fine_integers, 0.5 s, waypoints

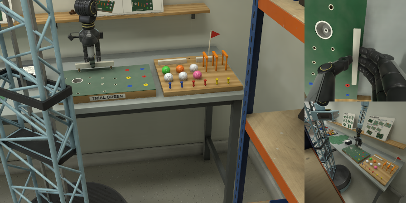R 456 177 62, -1 -1 -100, 78 63 -1, 12, tips 0 -18 175, 30 17 178, 0 18 177, -30 17 178. Base. Camera -861 -1033 832, 73 48 -50, 53 -85 -3
45583,17746,6167,-13504,-28330,115,1244,0,-1813,17510,3034,1735,17797,0,1761,17735,-3034,1745,17799,0,0,0

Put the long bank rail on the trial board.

45550,17788,5002,-13502,-28330,116,46,0,51,16682,3034,591,17407,0,844,17390,-3034,609,17412,-9,-1,-2
